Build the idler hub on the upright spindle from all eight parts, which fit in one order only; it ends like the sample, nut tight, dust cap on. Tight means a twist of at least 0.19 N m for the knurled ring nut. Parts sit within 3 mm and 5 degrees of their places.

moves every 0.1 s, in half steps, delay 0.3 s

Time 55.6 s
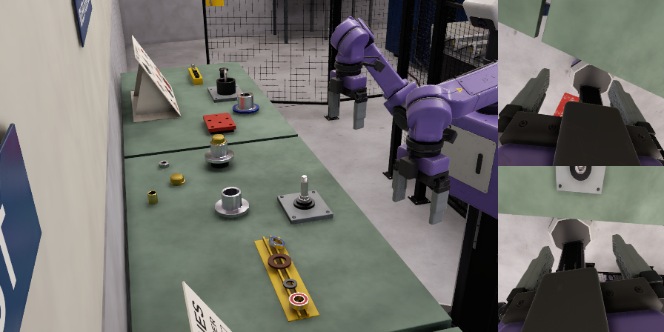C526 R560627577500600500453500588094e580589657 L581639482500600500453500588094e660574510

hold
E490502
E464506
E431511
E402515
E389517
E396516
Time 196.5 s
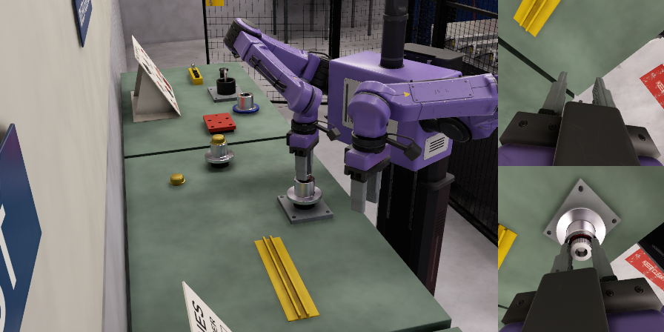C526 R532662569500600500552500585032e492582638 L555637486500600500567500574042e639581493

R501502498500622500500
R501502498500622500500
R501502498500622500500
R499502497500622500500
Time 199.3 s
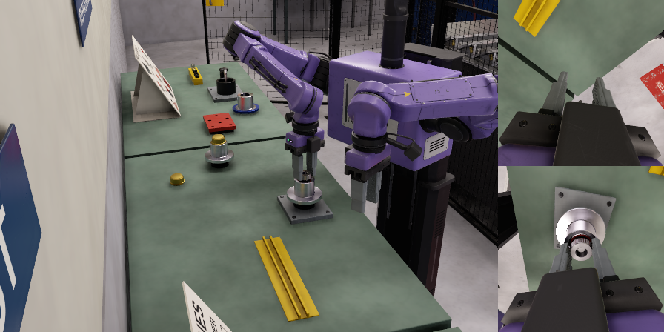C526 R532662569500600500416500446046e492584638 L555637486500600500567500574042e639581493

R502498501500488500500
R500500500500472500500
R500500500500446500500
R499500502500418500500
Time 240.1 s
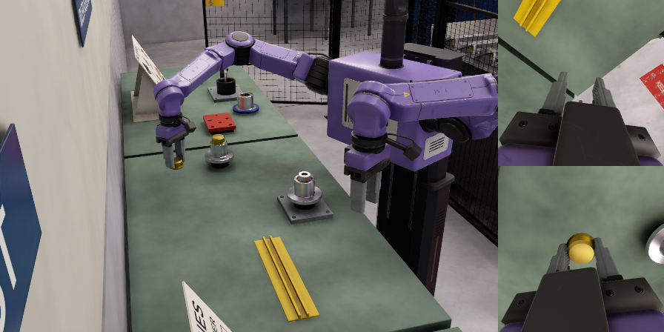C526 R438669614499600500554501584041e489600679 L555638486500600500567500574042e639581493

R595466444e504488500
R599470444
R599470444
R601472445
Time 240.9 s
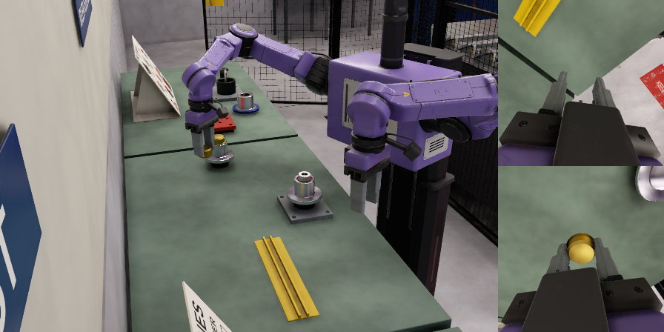C526 R462656600499600500554500584041e491593679 L555638486500600500567500574042e639581493

R609492452501482498500
R611496453498478499500
R610498455498476499500
R612500456498474499500
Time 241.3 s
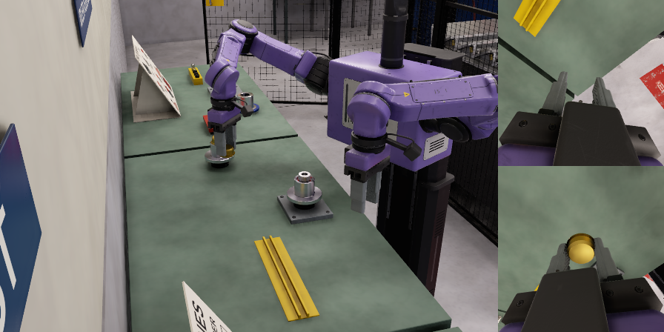C526 R481652590499600501551500586041e490589674 L555638486500600500567500574042e639581493

R610500455500474500500
R610500455501474498500
R610500455499476497500
R612500456499476497500
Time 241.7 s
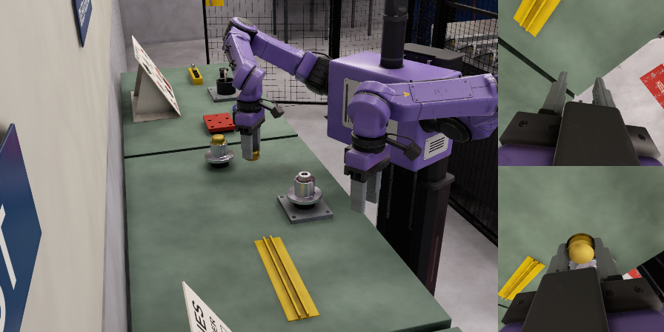C526 R498651583499600500539500592041e490586667 L555638486500600500567500574042e639581493

R610500455498476499500
R603502456498476499500
R592508460499478497500
R569516470499484497500
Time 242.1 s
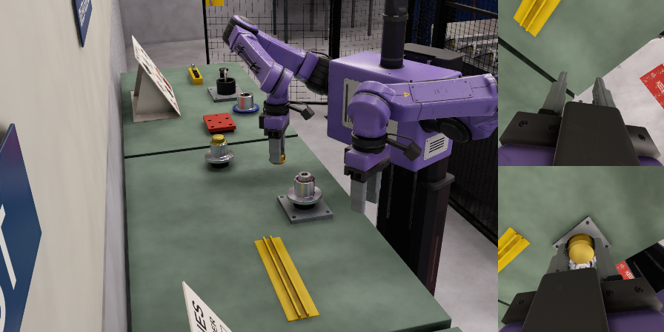C526 R516651576499600501526500597041e490583655 L555638486500600500567500574042e639581493

R543526481499490497500
R522528490
R508524497
R503516499
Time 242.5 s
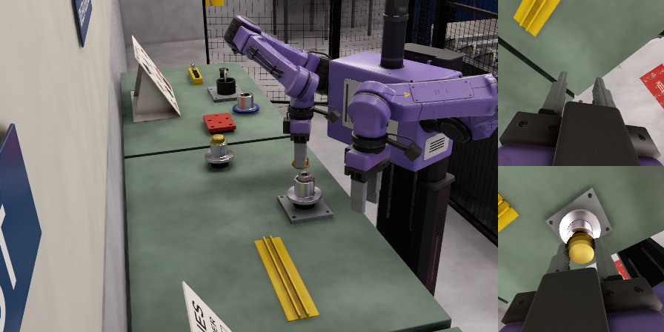C526 R530653570499600501515500599041e492581643 L555638486500600500567500574042e639581493

hold
hold
hold
hold
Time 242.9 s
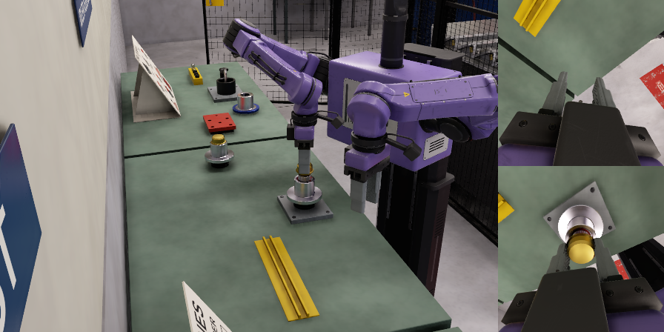C526 R532657569500600500514500599041e492582640 L555638486500600500567500574042e639581493

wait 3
R498502499
R497504501
R497506501
R499506502
R499508502
R500508500
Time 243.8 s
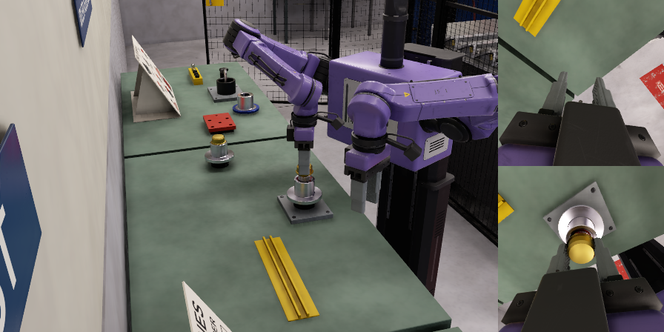C526 R532657569500600500514500599041e492583640 L555638486500600500567500574042e639581493

R500508500
R500508500
R500510500
R500510500
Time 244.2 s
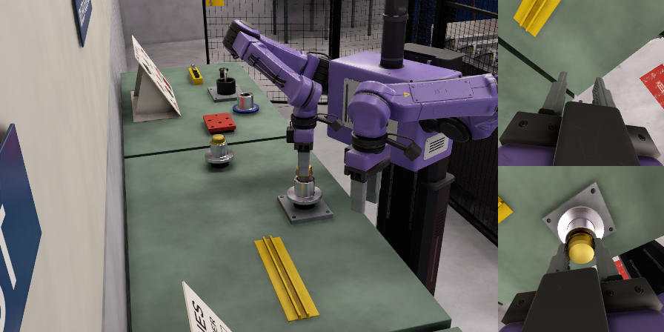C526 R532659569500600500514500599041e491583640 L555638486500600500567500574042e639581493

R500510500
R500510500
R500510500
R500510500
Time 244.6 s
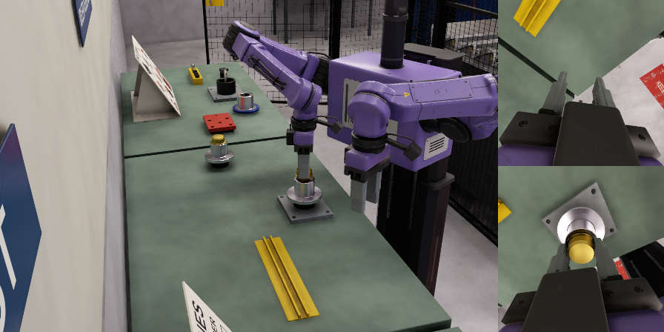C526 R532660569500600500514500599041e491584639 L555638486500600500567500574042e639581493

R500510500
R500508500
R500510500
R500500500
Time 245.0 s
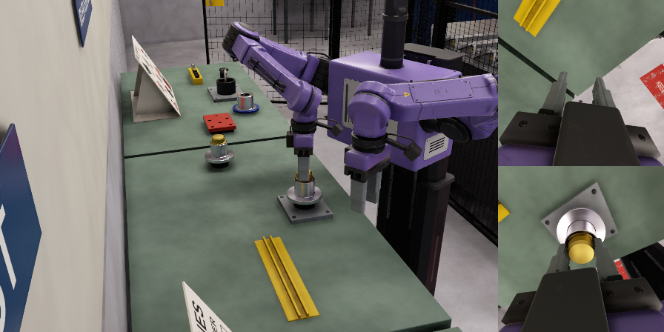C526 R532662569500600500514500599041e491584639 L555638486500600500567500574042e639581493

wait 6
R498504499
R498510499
R500516500
R499520502
R497522501
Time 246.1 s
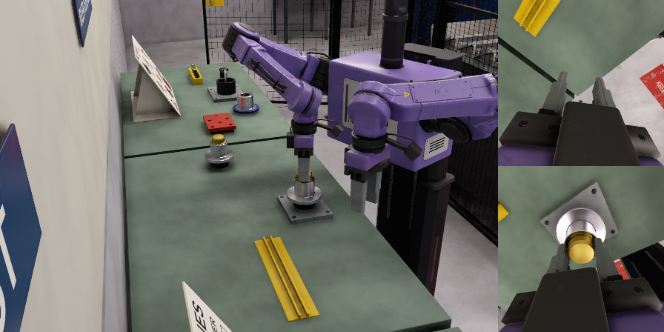C526 R532662569500600500514500599041e491585639 L555638486500600500567500574042e639581493

R497522501
hold
R497524501
hold
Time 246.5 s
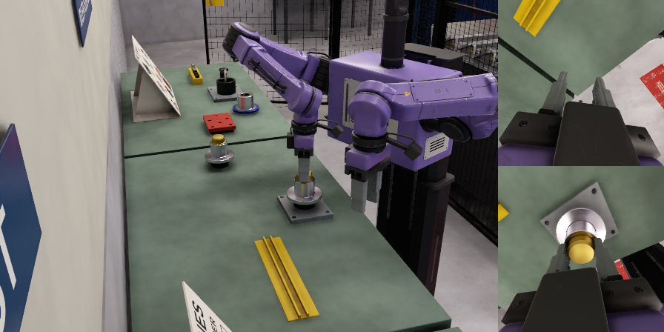C526 R532663569500600500514501599041e491585639 L555637486500600500567500574042e639581493

R497522501502500501500
R497522501
R497524501
hold
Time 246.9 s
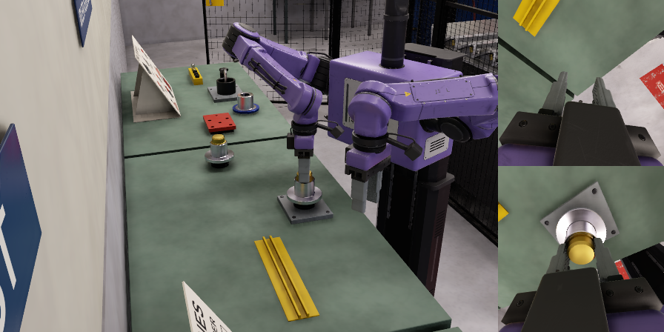C526 R532663569500600499514501599041e491585638 L555637486500600500567500574042e639581493

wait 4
R497526501
hold
hold
R497524501
hold
hold
R496504498
R498514499
R497522501
R498500499
hold
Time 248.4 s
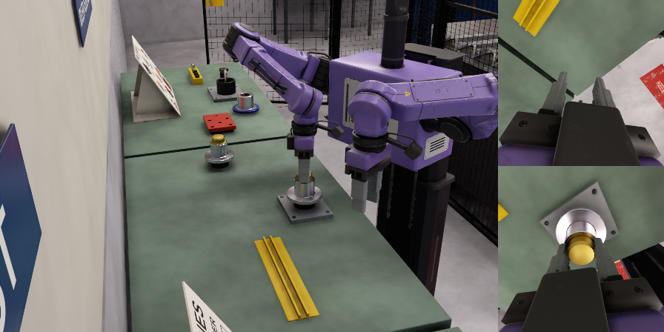C526 R532663569499600500514500599041e491585638 L555637486500600500567500574042e639581493

hold
hold
hold
hold
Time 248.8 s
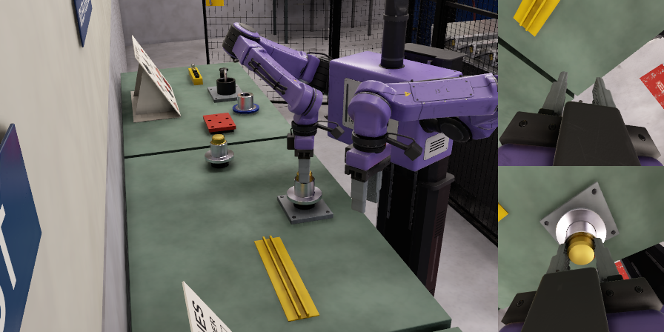C526 R532663569499600500514500599041e491585638 L555637486500600500567500574042e639581493

hold
R497500501
hold
R499498502
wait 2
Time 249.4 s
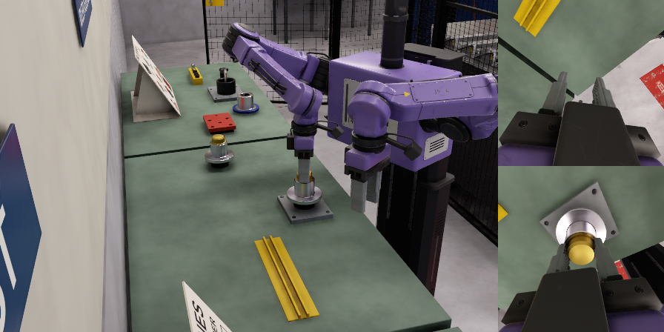C526 R532663569500600500514500599041e491585638 L555637486500600500567500574042e639581493

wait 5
R500500500
hold
hold
hold
R499500502500500500529
hold
hold
hold
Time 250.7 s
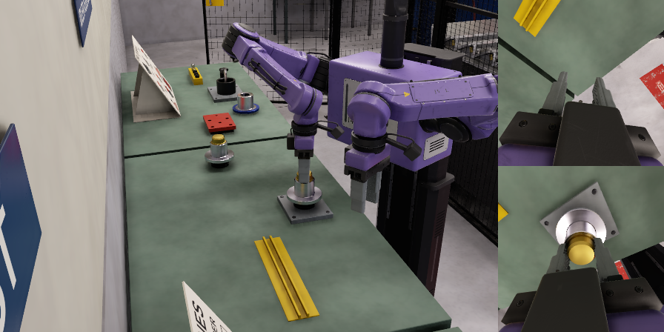C526 R532663569499600500514500599041e491585638 L555637486500600500567500574042e639581493

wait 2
R500492500
R500482500
R498466499
R498450499
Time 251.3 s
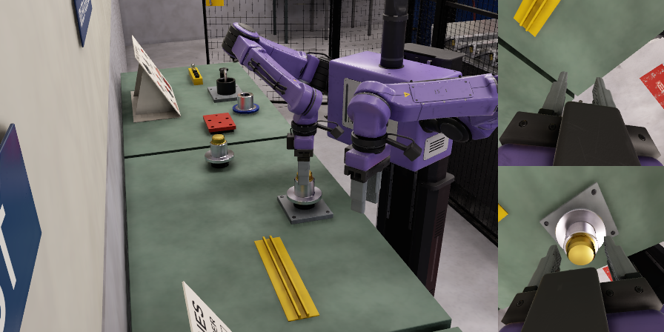C526 R532663569499600500514500599070e491585638 L555638486500600500567500574042e639581493

R495430502
R487418510
R464418528
R441428549
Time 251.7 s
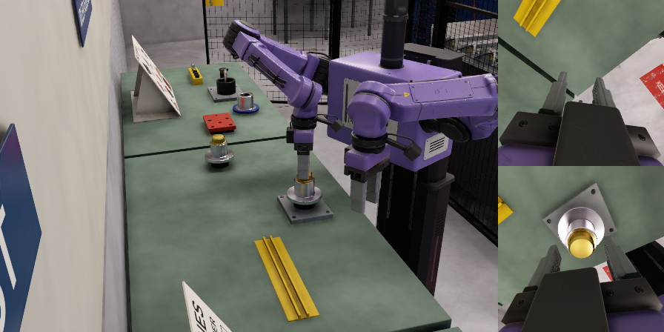C526 R531658569499600500514500599070e492583640 L555638486500600500567500574042e639581493

R421438565
R411444573 L499500502
R406446576
R406446574
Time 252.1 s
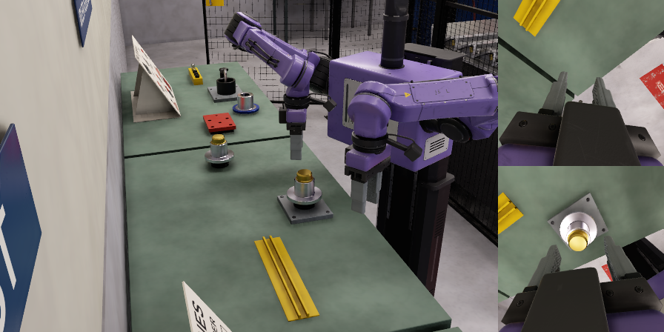C526 R525645573499600499514501599070e493579648 L555638486500600500567500574042e639581493

R412448572
R416452567
R429458557
R440466546
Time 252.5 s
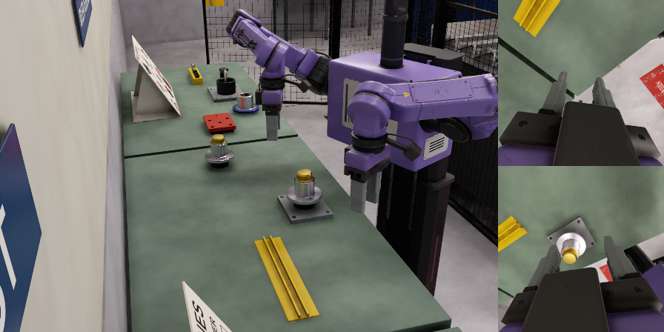C526 R510636585500600499514501599070e493580666 L555638486500600500567500574042e639581493

R458476532
R472484521
R484492513
hold
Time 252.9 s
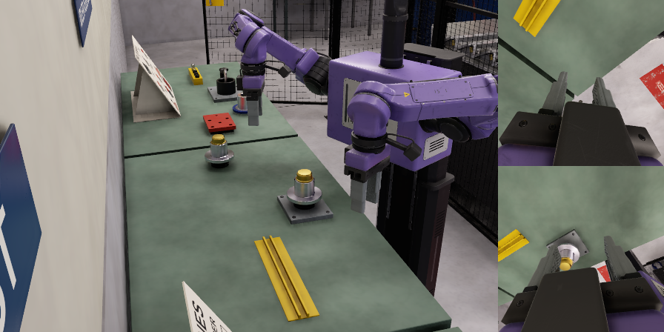C526 R499629594500600499513501599070e496582677 L555638486500600500567500574042e639581493

hold
hold
hold
hold
